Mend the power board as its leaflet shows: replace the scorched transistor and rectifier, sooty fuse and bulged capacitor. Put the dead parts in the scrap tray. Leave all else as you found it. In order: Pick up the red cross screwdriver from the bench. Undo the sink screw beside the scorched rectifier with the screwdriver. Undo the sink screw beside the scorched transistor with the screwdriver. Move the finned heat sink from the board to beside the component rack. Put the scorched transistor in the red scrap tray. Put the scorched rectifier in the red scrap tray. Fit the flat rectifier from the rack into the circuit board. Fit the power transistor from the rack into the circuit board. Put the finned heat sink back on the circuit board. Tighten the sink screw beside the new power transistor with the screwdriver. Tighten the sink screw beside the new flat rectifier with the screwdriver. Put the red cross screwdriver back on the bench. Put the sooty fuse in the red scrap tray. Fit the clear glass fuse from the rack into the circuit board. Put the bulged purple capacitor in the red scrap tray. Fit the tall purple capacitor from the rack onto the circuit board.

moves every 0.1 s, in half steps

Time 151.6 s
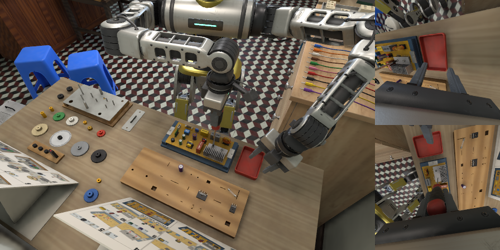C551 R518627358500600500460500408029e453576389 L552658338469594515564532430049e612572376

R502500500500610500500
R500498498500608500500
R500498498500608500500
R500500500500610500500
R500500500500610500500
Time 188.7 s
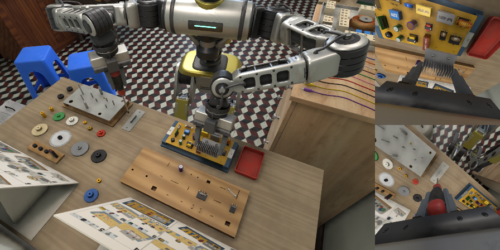C551 R439624396500600500592500540029e390588445 L512648346486594470590499456069e590578364

L466498478
L466498478
L464498478
L466498478
L472498481
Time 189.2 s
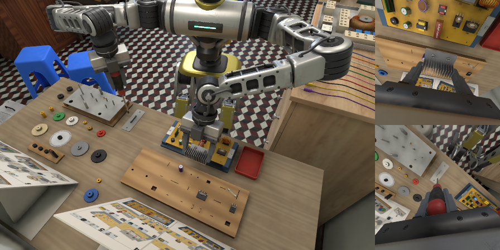C551 R439624396500600500592500540029e390588445 L502648340486594470590499456069e581578362

L479498488498500502500
L490498495
L498498498
hold
hold
L488500501
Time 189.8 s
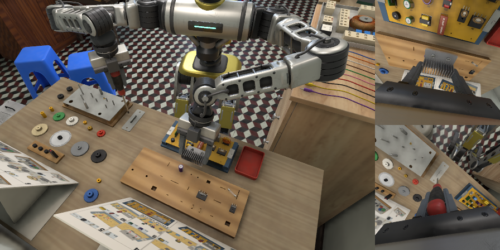C551 R439624396500600500592500540029e390588445 L500648339485594469590500456069e578579362

L476502502
L460506500
L448506499e448502497
L444506500
L444504500
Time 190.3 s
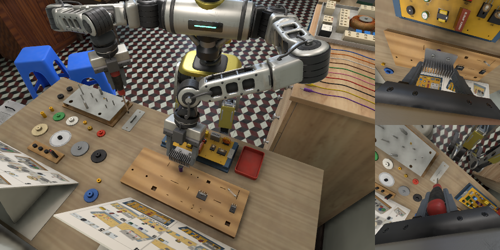C551 R439624395500600500592500540029e390588445 L489649339485594469590500456069e567580361

L444506500
L444506500
L444504500
L444504500e443508510
L442504500500500500500
